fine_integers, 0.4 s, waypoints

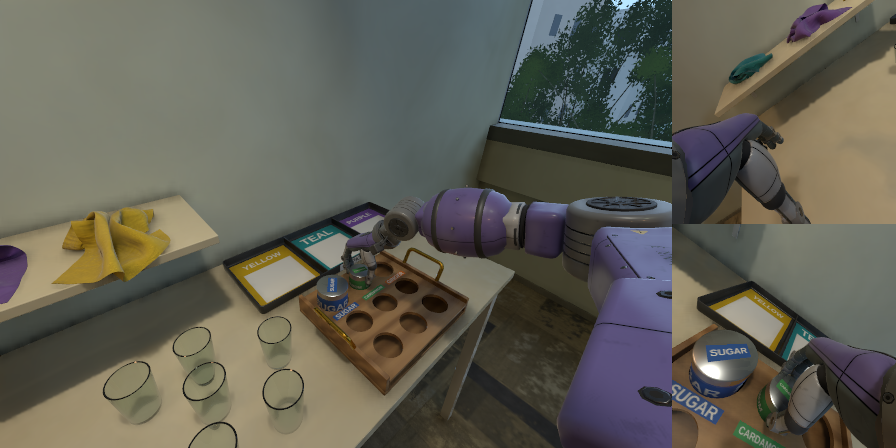R 532 -465 869, 0 0 -100, 100 -1 0, 45, tips 16 16 124, 24 76 125, 7 77 125, -10 43 56. L 384 455 1003, 0 0 -100, -100 1 0, 96, tips 15 12 123, 21 -106 124, 4 -106 125, -13 -107 122. Base. Head -41 29. Camera 160 -60 1322, 65 -58 -49, -66 -75 0
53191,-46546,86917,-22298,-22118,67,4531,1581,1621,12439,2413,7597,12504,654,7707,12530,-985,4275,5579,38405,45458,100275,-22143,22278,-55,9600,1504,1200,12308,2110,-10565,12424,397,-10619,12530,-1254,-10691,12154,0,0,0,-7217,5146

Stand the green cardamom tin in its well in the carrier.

53190,-46550,86908,-22296,-22116,74,4918,1572,1402,12467,2430,7859,12518,656,7961,12559,-983,4278,5572,38408,45457,100274,-22144,22278,-54,9600,1503,1199,12308,2110,-10565,12424,397,-10619,12530,-1254,-10691,12154,-5,16,1,-7221,5148
